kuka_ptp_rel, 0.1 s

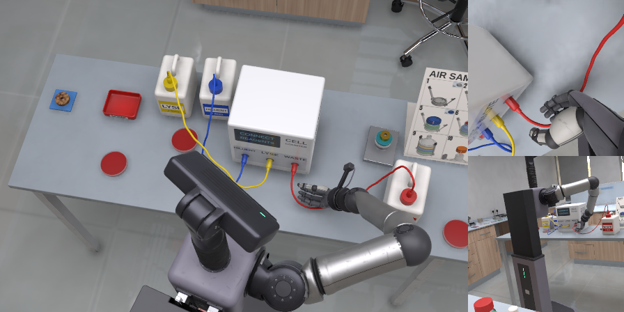R joints 113 52 25 112 -8 -22 62, 411 -79 927, -1 99 -15, 13 -15 -98, 30, tips 13 18 104, 18 61 105, 4 60 105, -11 61 102. Torso joints 846. Base. Camera -214 -244 2538, 36 22 -91, 41 -91 -6

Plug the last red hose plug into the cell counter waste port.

PTP_REL {A1 1.11, A2 0.24, A3 -0.63, A4 0.06, A5 -0.09, A6 -0.67, A7 0.27}
GRIP(29.8)
